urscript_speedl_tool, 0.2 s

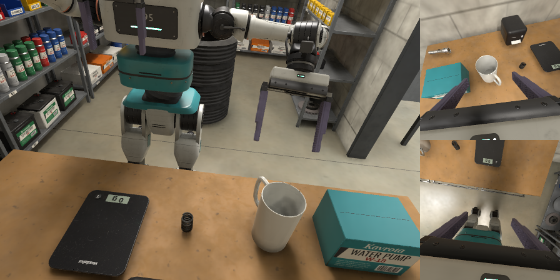R -237 247 716, 0 100 0, -100 0 9, 128. L 210 355 473, -13 78 -62, -98 -2 18, 128. Camera 589, 5 61 79, 100 -8 0

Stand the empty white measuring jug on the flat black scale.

speedl(in_tool([0.000, 0.000, 0.000, 0.00, 0.00, 0.00]), a=5) # right
rq_move(0) # right
speedl(in_tool([0.002, -0.021, 0.027, 0.02, 0.03, 0.03]), a=5) # left
rq_move(0) # left
